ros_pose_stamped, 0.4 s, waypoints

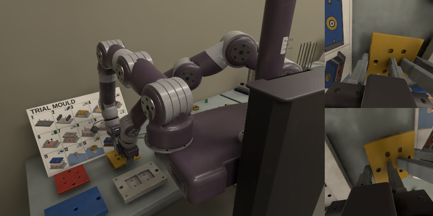R 364 256 47, 37 7 -93, 92 14 38, 37. L 446 270 45, -27 -4 -96, -95 -15 28, 46. Base. Camera -378 387 644, 83 -34 -44, -40 -91 -5
right_pose: {position: {x: 0.3645, y: 0.2564, z: 0.0470}, orientation: {x: 0.640, y: 0.745, z: 0.149, w: 0.121}}
right_gripper: {position: 0.0368}
left_pose: {position: {x: 0.4464, y: 0.2699, z: 0.0452}, orientation: {x: 0.753, y: -0.643, z: -0.092, w: 0.106}}
left_gripper: {position: 0.0463}
base: {forward: 0.0000, left: 0.0000, turn_left: 0.000}

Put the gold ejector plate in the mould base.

right_pose: {position: {x: 0.3589, y: 0.2193, z: 0.0692}, orientation: {x: 0.640, y: 0.743, z: 0.152, w: 0.126}}
right_gripper: {position: 0.0355}
left_pose: {position: {x: 0.4327, y: 0.2302, z: 0.0664}, orientation: {x: 0.752, y: -0.642, z: -0.098, w: 0.114}}
left_gripper: {position: 0.0450}
base: {forward: -0.0002, left: 0.0000, turn_left: 0.000}
